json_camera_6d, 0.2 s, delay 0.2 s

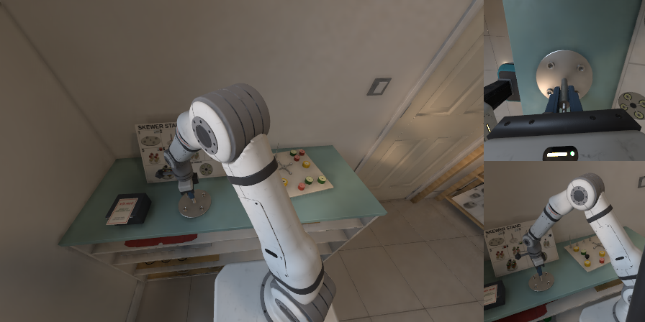R -220 145 709, 0 72 69, -23 -67 71, 15. Base. Camera 671, 0 -73 -69
{"arm": {"position": [-0.220, 0.145, 0.709], "rotation": [-0.973, 0.161, -0.164, -0.229, -0.670, 0.706], "gripper": 0.015}, "base": [0.000, 0.000, 0.000]}

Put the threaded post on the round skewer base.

{"arm": {"position": [-0.221, 0.145, 0.709], "rotation": [-0.974, -0.153, 0.167, 0.226, -0.670, 0.707], "gripper": 0.000}, "base": [0.000, 0.000, 0.000]}
